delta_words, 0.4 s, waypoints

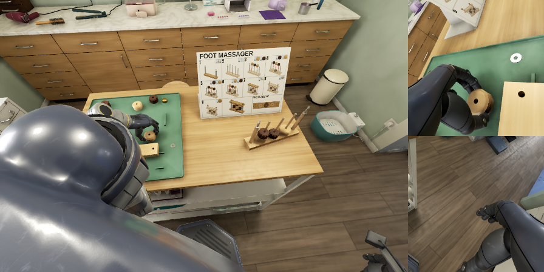R 410 558 -49, -19 98 -8, 91 21 35, 96, tips 15 -12 123, 21 106 124, 4 106 125, -13 107 122, -28 104 102. L -247 606 419, 0 100 0, -72 0 -70, 41, tips 15 -19 124, 23 -75 125, 6 -76 125, -10 -41 62, -21 -39 56. Base. Head 33 56. Camera 1497, 0 83 56, 100 0 0

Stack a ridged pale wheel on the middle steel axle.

R right 1 tipaway 0 L up 6 tipaway 0 close 15t500490499i499506499m500506499r500500497l501499497 B500500500 E500500
